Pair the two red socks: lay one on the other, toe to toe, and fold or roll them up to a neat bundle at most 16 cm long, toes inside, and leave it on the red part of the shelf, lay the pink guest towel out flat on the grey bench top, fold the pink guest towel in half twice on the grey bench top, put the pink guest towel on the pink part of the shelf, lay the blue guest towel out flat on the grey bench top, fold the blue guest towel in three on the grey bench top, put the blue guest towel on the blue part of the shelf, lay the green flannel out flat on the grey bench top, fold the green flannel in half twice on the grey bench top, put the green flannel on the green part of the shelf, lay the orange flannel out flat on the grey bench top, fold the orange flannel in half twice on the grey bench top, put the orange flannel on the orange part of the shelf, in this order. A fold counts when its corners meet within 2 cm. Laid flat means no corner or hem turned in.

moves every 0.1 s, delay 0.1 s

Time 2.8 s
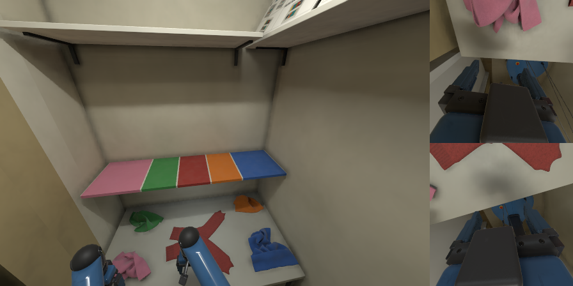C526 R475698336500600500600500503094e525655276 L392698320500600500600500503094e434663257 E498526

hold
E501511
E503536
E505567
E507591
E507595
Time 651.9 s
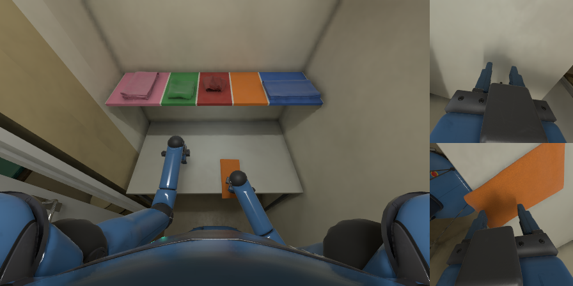C554 R525708324502597525524476594069e556656237 L452701364500599517502517401040e446652275 E500554

R500503491504484496500
R500504490505485496500
R500504488509490497500
R501504486513495499500
R501506485516498500500
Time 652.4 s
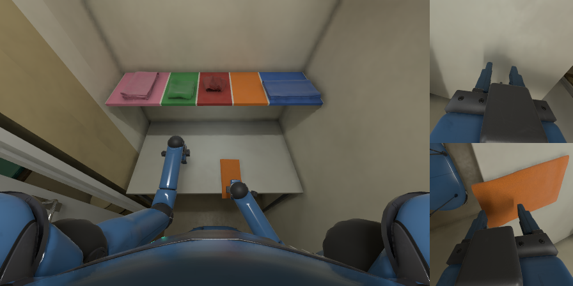C554 R525711318501592539501461592069e564653226 L452701364500599517502517401040e446652275 E500554

R500507486517500500504
R500508488517500500500
R500510490517500500500
R500516494518500500500
R500519499517500500504
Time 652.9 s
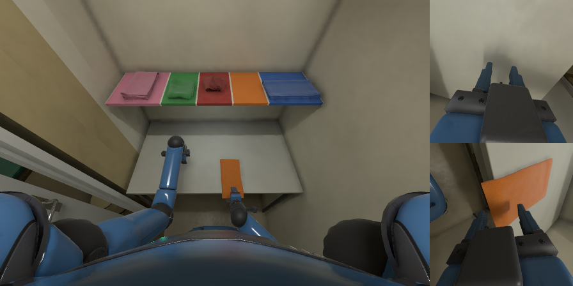C554 R525716312502574567500433575073e579648221 L452701364500599517502517402040e446652275 E500554

R500514504516500501497
R500507509514500501500
R500502514511500500500
R499498516508500500507
R500498511
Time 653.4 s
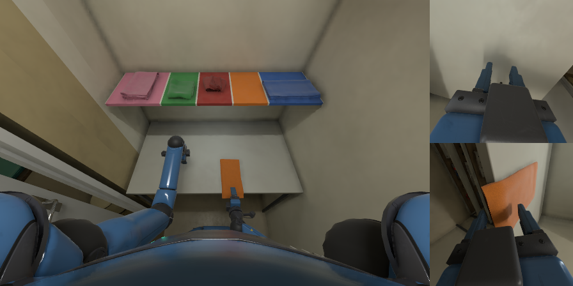C554 R525720318501557582500418557070e579649225 L452701364500599517502517402040e446652275 E500554

hold
hold
hold
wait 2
R500500498501500500488
R500499497502500500476
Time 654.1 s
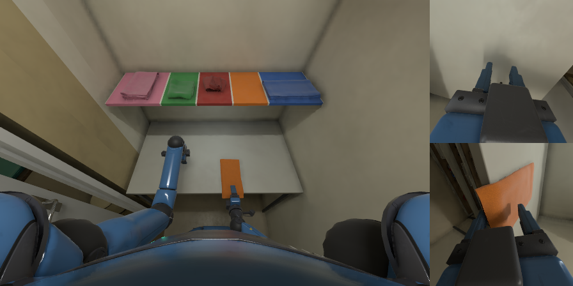C554 R525720319501556583501417556070e578650225 L452701364500599517502517401040e446652275 E500554

R500500496
R501500496501500500465
R501499497502500500500
R500499497502500500474
R500499497
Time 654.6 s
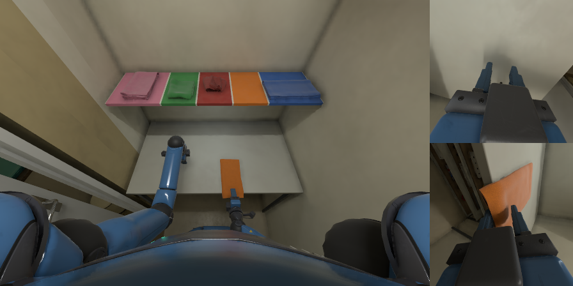C554 R525720317501553585501415553029e580649226 L452701364500599517502517402040e446652275 E500554

R500499497500500500490
R500500497500500500490
R500501497500500500492
R501502498500500500492
R501502498500500500492
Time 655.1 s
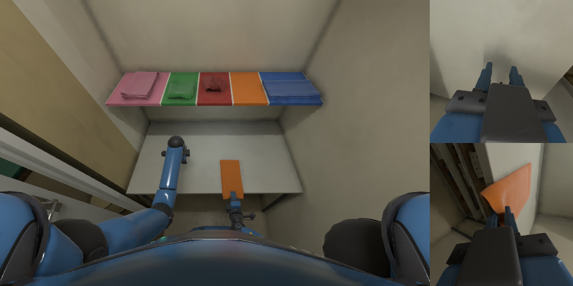C554 R525720315501553585500415553017e582649226 L452701364500599517502517401040e446652275 E500554

hold
R500501499499500500492
R500501500499500500492
R500500500500500500492
hold
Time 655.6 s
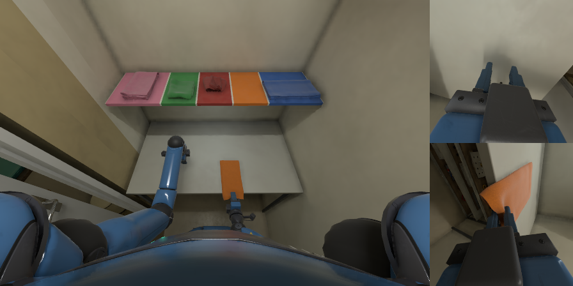C554 R525720315501553585501415553015e582649226 L452701364500599517502517402040e446652275 E500554

hold
hold
hold
R500495501497500500500
R500488502495500500500
R499483503493500500500
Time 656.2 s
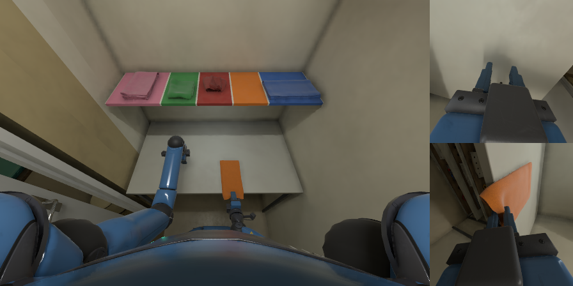C554 R525718315501556583501417556014e582648224 L452701364500599517502517401040e446652275 E500554

R499480505491500500500
R500479508488501500500
R499479511487501500500
R498481513486500500500
R499484515485499500500
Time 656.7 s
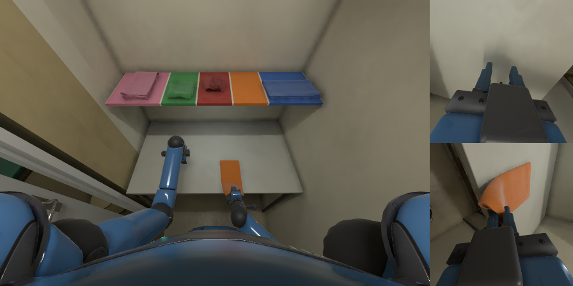C554 R525707320501573568501432573014e574649220 L452701364500599517502517402040e446652275 E500554

R499486515485499500500
R499488515485500500500
R499490516485500499500
R500491516485500499500
R500493517485500500500
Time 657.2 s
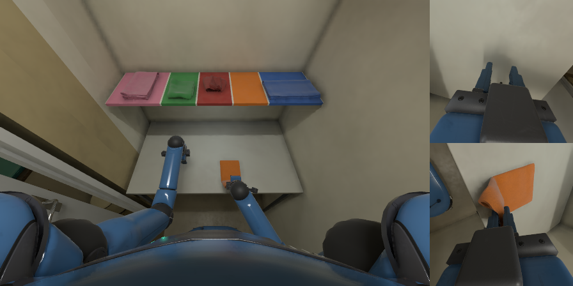C554 R524701329501590545501455590012e560655231 L452701364500599517502517402040e446652275 E500554

R500496518484500500500
R500498518485500500500
R499499519485500500500
R499500520485500500500
R499501522486500500500
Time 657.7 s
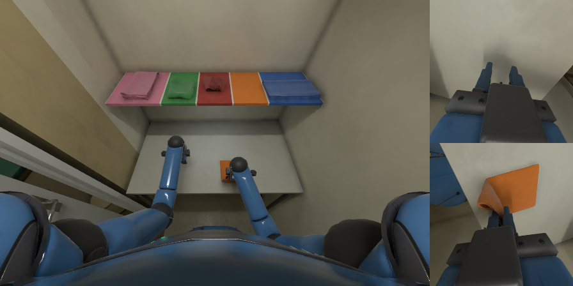C554 R524700339500599517500483599012e549656255 L452701364500599517502517402040e446652275 E500554

R499504525487500500500
R499507527488501500500
R499509527491500500500
R499511525493500500500
R499514522494500500500
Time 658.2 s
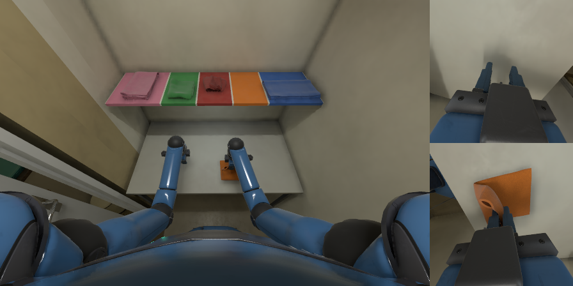C554 R524704353500600496501504600011e544650278 L452701364500599517502517401040e446652275 E500554

R500517520495500500500
R500519517496500500500
R499519513496500500500
R499516508497500500500
R500512504498500500500
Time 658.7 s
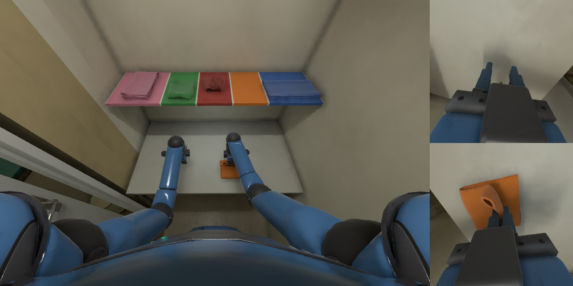C554 R523714361500599486500514599011e541643292 L452701364500599517502517401040e446652275 E500554

R500507501
R500502500
hold
hold
R500500502502500500514
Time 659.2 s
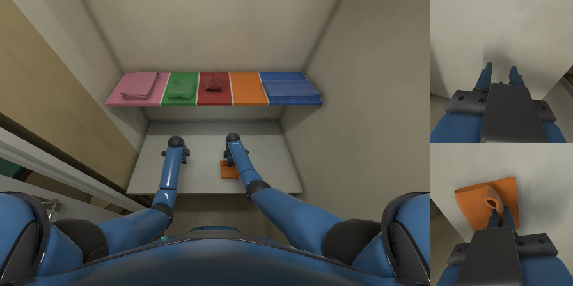C554 R523716362500599486500514599011e541642294 L452701364500599517502517402040e446652275 E500554

R500499505503500500522
R501499507504500500500
R501499508504500500539
R500499508504500500500
R500499509504500500500
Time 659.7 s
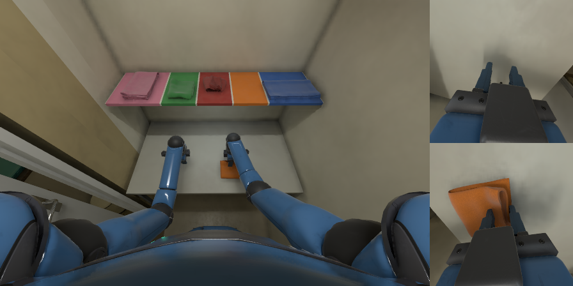C554 R524716365500600492500508600050e541643293 L452701364500599517502517401040e446652275 E500554

R500498508505500500500
R501497506505500500500
R500493505505500500500
R500488505505500500503
R500485502505500500500
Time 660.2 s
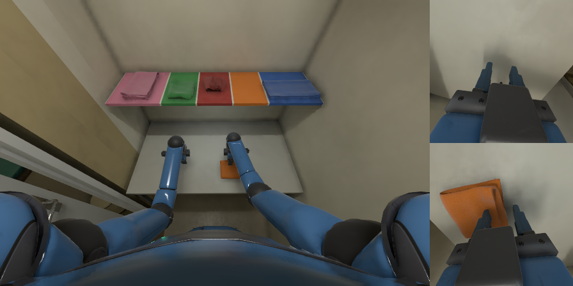C554 R524713369500600501500499600050e542644291 L452701364500599517502517401040e446652275 E500554

R500483498505500500506
R499483494504500500500
R497484492503500500500
R496486490502500499500
R495489489502500499504
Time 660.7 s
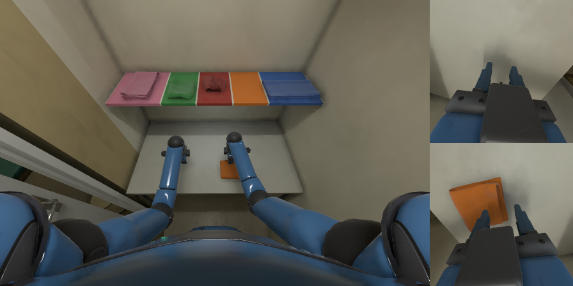C554 R523704366501600509500491600056e542648284 L452701364500599517502517401040e446652275 E500554

R494492490
R495495492
R497498495500500501500
hold
hold
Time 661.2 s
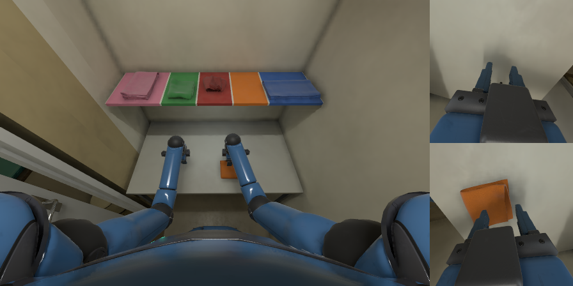C554 R521701363500600510500490600060e543649280 L452701364500599517502517401040e446652275 E500554

hold
R505502501498500500493
R511505503495500500479
R515508504493500500500
R517512505491500500464
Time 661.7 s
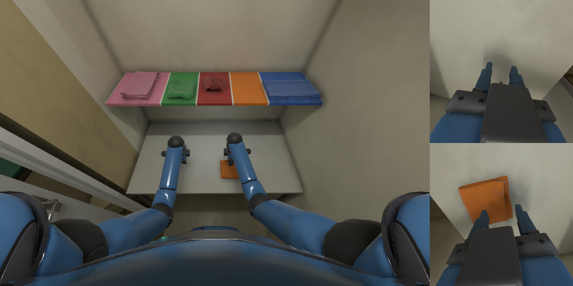C554 R525704364500600503500497600060e543648284 L452701364500599517502517402040e446652275 E500554

R517515505489500500500
R516517504488500499464
R515517503489500499500
R512516502491500500491
R508514501493500500500
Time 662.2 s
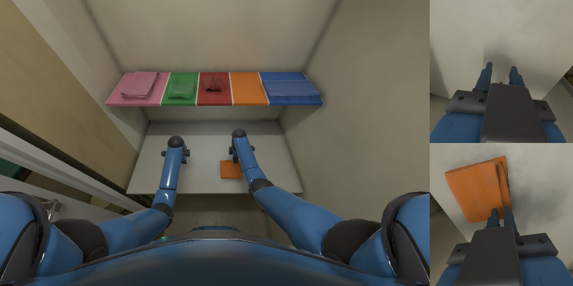C554 R533713366500598483500517598013e544640298 L452701364500599517502517401040e446652275 E500554

R505511501496500500500
R502505500
hold
R500500499
hold
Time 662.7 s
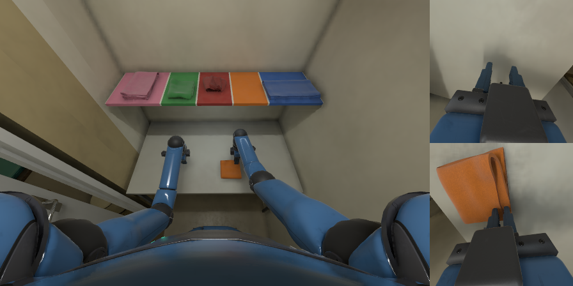C554 R534716366500598479500521598013e545637302 L452701364500599517502517401040e446652275 E500554

hold
hold
R500502501
R500503501
R500504501
R500505501500500500497
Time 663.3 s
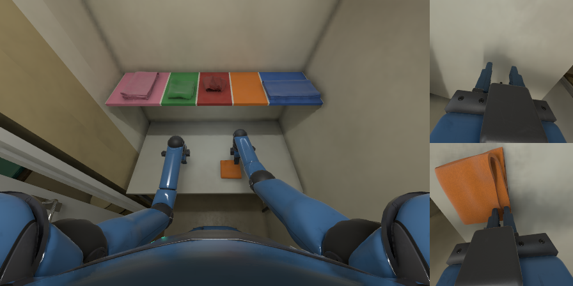C554 R534717366500598479500521598013e544637303 L452701364500599517502517402040e446652275 E500554

R500504502
R500502502500500500495
R500502502
R500502503
hold
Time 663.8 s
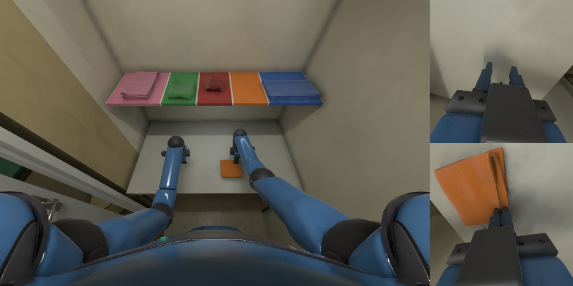C554 R534717367500598479500521598007e544635305 L452701364500599517502517402040e446652275 E500554

hold
hold
R500498500
R500494500501500500504
R500491499503500500500
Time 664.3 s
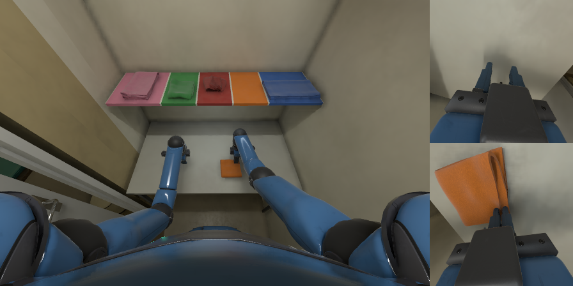C554 R534716368500598479500521598007e544636304 L452701364500599517502517402040e446652275 E500554

R498488497504500500521
R493488493505500500500
R489489491507499500517
R486492489507499500500
R486495488507499500509
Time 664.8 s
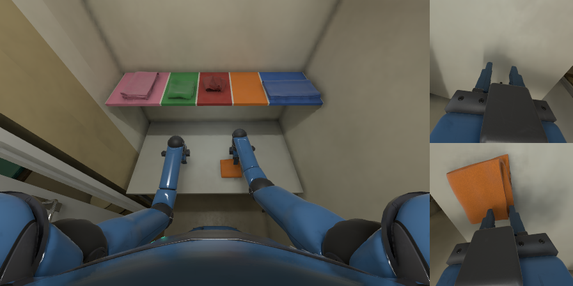C554 R531711365500599489500511599042e544644291 L452701364500599517502517401040e446652275 E500554

R486500488506499500500
R488504489505500500505
R490505492504500500500
R493504494503500500500
R496502497
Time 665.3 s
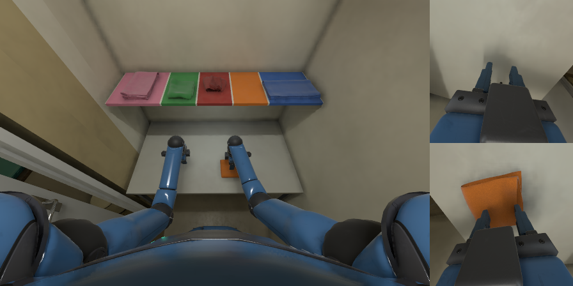C554 R524711359501600499499501600055e543649282 L452701364500599517502517401040e446652275 E500554

R499501499
hold
hold
hold
R500505500
R501511499
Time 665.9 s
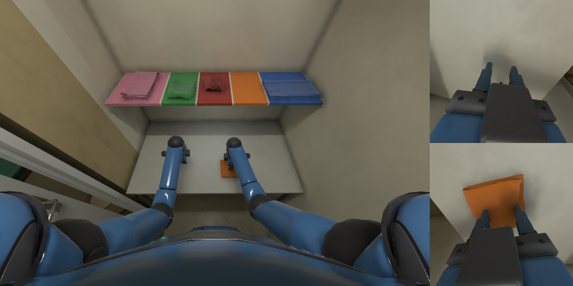C554 R524713359501600500499500600055e543649282 L452701364500599517502517401040e446652275 E500554

R501514499
R501513499
R500508498500503500500
R501504497500506500500
R502504495500509500500
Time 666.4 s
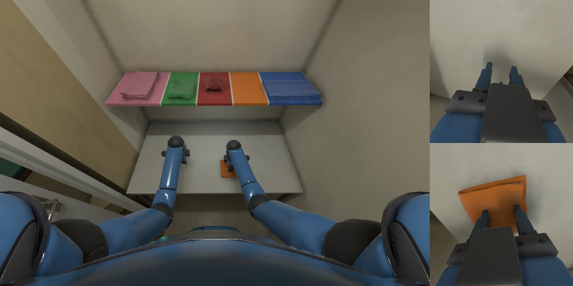C554 R524717359501600500503500600055e543649282 L452701364500599517502517402040e446652275 E500554

R502504493499512500500
R502504492499515500500
R503504491499516500500
R503504490499516500500
R503504490499515500500
